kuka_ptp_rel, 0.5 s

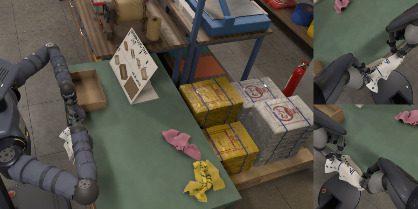R joints 100 47 -100 135 84 -66 87, 339 -67 963, -48 23 -85, 88 20 -44, 0, tips 17 35 125, 21 51 126, 8 50 125, -10 42 56, -22 41 51. L joints 88 45 -88 134 82 -73 86, 341 56 963, -48 -22 -85, -87 21 44, 1, tips 15 -36 124, 26 -50 126, 6 -54 126, -10 -43 56, -22 -42 51. Torso joints 668. Base. Camera 226 -1037 2270, 33 62 -72, 93 -36 11

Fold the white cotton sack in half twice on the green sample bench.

R: PTP_REL {A1 -0.01, A2 -0.12, A3 0.01, A4 0.06, A5 -0.08, A6 -0.01, A7 0.19}
L: PTP_REL {A1 -0.01, A2 0.09, A3 0.00, A4 0.12, A5 -0.03, A6 0.01, A7 0.03}
L: GRIP(0.0)
